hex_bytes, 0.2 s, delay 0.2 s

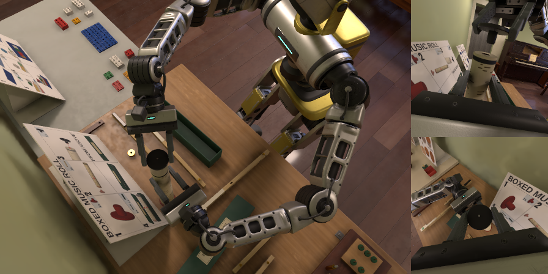R -90 689 294, 10 71 -70, -99 0 -15, 52. L -87 786 285, -62 0 78, 78 0 62, 44. Base. Camera 1805, 3 89 46, 100 -3 0

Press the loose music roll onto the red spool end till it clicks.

7967F88658008008009BC8008008008008008009E7800800800
